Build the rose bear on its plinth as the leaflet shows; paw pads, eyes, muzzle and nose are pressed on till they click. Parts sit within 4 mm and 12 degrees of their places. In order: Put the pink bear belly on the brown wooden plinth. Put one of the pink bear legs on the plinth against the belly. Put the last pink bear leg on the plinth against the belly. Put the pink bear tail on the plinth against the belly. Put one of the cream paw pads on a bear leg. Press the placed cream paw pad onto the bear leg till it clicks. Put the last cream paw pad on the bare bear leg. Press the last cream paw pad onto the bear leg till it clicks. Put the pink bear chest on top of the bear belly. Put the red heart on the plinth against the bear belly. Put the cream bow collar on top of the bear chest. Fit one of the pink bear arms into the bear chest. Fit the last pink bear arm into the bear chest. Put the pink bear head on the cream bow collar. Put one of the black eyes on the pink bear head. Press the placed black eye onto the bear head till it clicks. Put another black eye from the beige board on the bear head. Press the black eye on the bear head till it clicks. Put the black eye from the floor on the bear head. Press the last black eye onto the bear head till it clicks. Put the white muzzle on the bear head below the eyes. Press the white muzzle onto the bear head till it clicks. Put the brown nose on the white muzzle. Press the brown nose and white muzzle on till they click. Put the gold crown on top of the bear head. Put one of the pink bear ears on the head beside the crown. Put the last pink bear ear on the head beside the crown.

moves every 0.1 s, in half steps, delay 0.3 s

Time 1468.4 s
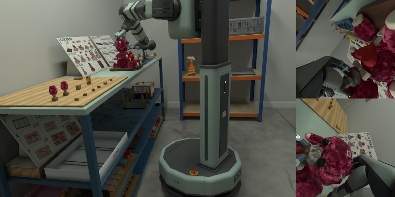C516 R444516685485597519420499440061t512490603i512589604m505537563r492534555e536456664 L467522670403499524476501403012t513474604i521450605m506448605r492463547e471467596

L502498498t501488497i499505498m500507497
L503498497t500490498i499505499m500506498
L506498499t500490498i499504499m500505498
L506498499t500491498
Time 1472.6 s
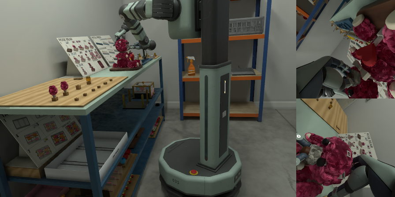C516 R444516685485597519420499440061t512490603i513589604m505537563r492534555e536456664 L467522670403499524476501403014t512475605i520449606m505449605r492463547e471467596

Lt500497499i500501499m500502499
Lt500501500i500499500m500499500
hold
Li500499500m500499500
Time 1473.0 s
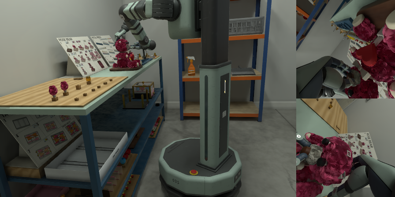C516 R444516685485597519420499440061t512490603i513589604m505537563r492534555e536456664 L467521670403499524476501403014t512475605i520449606m505449605r492463547e471467596

Lt500501500i500499500m500498500
Lt500503500i500497500m500496500
Lt500507499i500491499m500492500r500501502
Lt500508499i499489499m500488500r500502505
Lt500507500i499490500r500502505
Li499495500r500502506
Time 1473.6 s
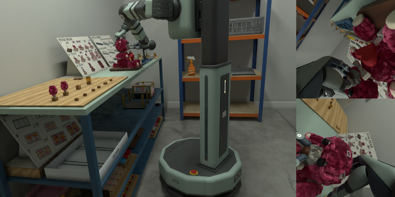C516 R444516685485597519420499440061t512490603i513589604m505537563r492534555e536456664 L467521670403499523476501403019t512478605i521447606m505446605r492463547e471467596

Lm501499500r500501504
hold
hold
L503500497r500500501
